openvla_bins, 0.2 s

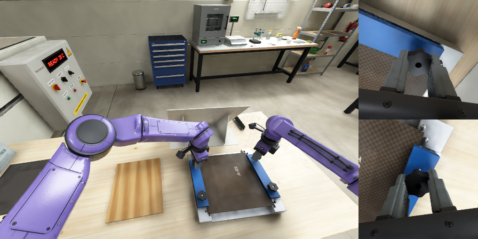R 382 178 660, 0 74 68, 77 -42 47, 31. L 79 203 638, 0 74 67, -34 -64 69, 31. Base. Camera 669, 0 -74 -67

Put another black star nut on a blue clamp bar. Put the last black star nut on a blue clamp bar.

128 128 128 128 128 128 0 128 128 128 128 128 128 0 128 128 128
